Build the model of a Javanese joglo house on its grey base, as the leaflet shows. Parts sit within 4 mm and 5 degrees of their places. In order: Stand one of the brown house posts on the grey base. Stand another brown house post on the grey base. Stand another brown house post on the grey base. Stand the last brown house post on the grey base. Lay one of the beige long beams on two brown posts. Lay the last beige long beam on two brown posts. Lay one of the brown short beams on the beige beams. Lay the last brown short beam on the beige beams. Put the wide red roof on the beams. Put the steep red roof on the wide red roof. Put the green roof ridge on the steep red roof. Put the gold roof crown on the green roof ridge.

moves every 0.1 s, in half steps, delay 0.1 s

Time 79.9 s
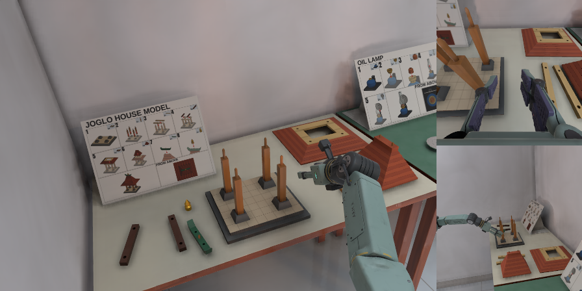C532 R553658450481564575597500525046e551626315

R568532555436508486500
R561534550438508487500
R561532552436508486500
R561532552439506490500
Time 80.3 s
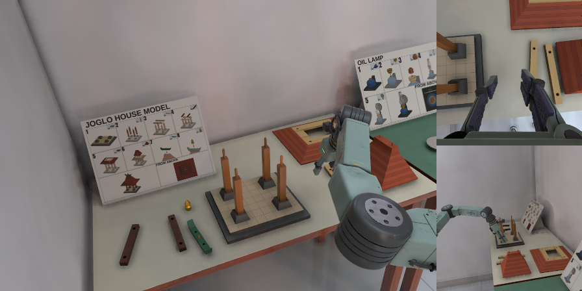C532 R567665461492592538598500520046e549609350

R564532553451506492500
R563532551466504494500
R542524535484502497500
R524516521496500500500
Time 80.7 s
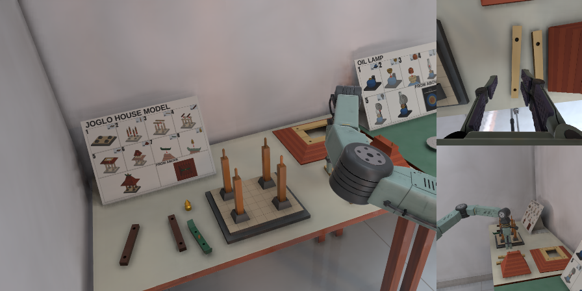C532 R580672472500600502599500516046e557608383

R507508509
R503502503
hold
hold
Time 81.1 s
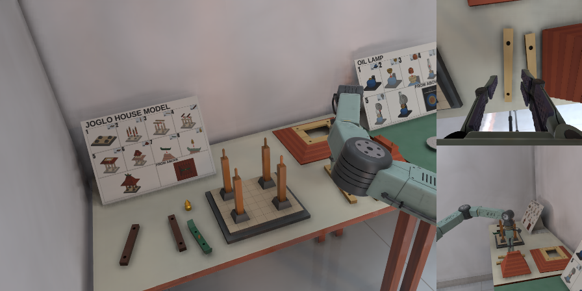C532 R583674475500600500599500516046e559609388

hold
R498512499
R496528498
R496546500
